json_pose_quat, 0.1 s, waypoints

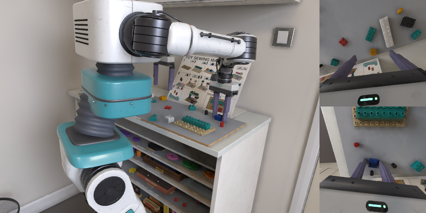R 543 -24 25, 0 0 -100, -10 100 0, 48. L 459 361 98, 0 0 -100, -10 100 0, 128. Base. Camera -243 -771 395, 50 81 -30, 86 -51 5
{"right": {"position": [0.543, -0.024, 0.025], "rotation": [0.000, 0.048, -0.999, 0.000], "gripper": 0.048}, "left": {"position": [0.459, 0.361, 0.098], "rotation": [0.000, -0.049, 0.999, 0.000], "gripper": 0.128}, "base": [0.000, 0.000, 0.000]}

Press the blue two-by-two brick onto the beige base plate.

{"right": {"position": [0.542, -0.023, 0.025], "rotation": [-0.001, 0.047, -0.999, -0.001]}, "left": {"position": [0.458, 0.361, 0.097]}, "base": [-0.001, 0.000, 0.000]}
